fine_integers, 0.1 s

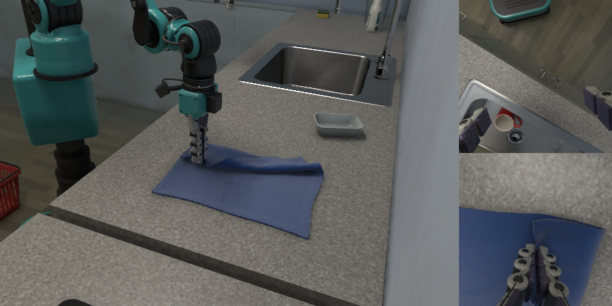R 268 -629 941, -1 0 -100, 75 66 0, 2. L 589 20 1121, 0 0 -100, 0 100 0, 116. Camera 19 -1349 1405, 35 78 -52, 92 -39 3
26809,-62878,94130,-12999,-28525,-12,236,58886,2044,112101,-7,-31396,-32,11599

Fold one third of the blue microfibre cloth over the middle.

26338,-63386,95631,-12998,-28517,-13,1950,58887,2043,112100,-12,-31394,-40,11600
